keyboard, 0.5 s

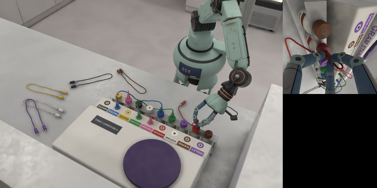R 250 896 739, -58 76 -29, -68 -65 -33, 12, tips 0 -20 147, 9 7 144, -9 6 144. Base. Camera 1027, 1 70 71, 100 -1 0

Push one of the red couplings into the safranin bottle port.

> r14 x12
